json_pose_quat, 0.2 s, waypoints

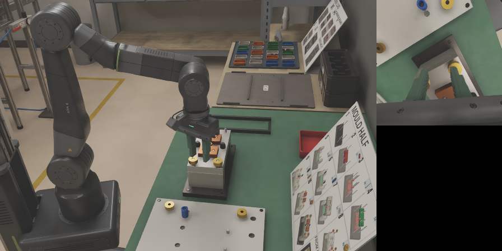R 447 -130 125, 1 0 -100, -71 70 -1, 36. Camera 349 -964 742, 7 85 -53, 99 -13 -7
{"arm": {"position": [0.447, -0.130, 0.125], "rotation": [0.002, -0.384, 0.923, -0.003], "gripper": 0.036}}

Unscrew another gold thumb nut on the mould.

{"arm": {"position": [0.430, -0.105, 0.101], "rotation": [0.002, -0.064, 0.998, 0.000]}}
